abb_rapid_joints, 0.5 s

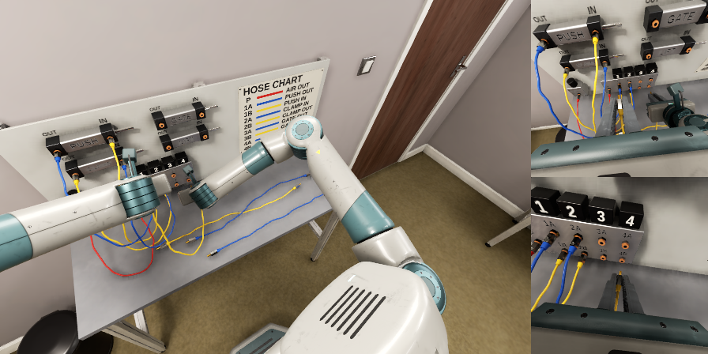R joints 103 8 -119 98 -129 67 -72, 741 20 89, 70 -1 -71, -1 -100 0, 14. L joints 129 38 -115 126 -112 70 -88, 642 168 297, 71 -1 -71, -1 -100 0, 14. Torso joints 680. Base. Camera 111 124 868, 54 -38 -75, -52 -85 6
T_ROB_R: MoveAbsJ [103.4,8.3,-119.2,98.2,-129.4,66.7,-72.4], vmax, fine, tool0;
T_ROB_R: g_MoveTo 14.4;
T_ROB_L: MoveAbsJ [129.2,38.5,-115.0,126.1,-111.9,69.7,-88.0], vmax, fine, tool0;
T_ROB_L: g_MoveTo 14.4;
Set_torso [680.5];
Set_base [0.0,0.0,0.0];

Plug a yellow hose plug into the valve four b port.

T_ROB_R: MoveAbsJ [103.2,8.3,-119.3,96.4,-129.0,65.6,-73.8], vmax, fine, tool0;
T_ROB_R: g_MoveTo 0.0;
T_ROB_L: g_MoveTo 0.0;
